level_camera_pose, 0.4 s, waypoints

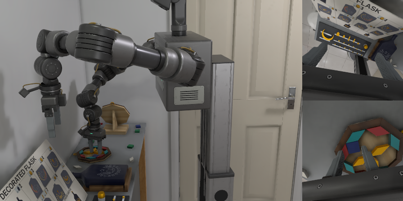R -310 766 1628, -1 100 0, -90 -1 43, 40. L -338 420 1087, 0 100 0, -10 0 99, 110. Base. Camera 814, -1 29 96, 100 3 0
R423692657499600500410499543040 L416605522500600500490500599110 B500500500

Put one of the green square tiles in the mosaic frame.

R452687680500600500407500538040
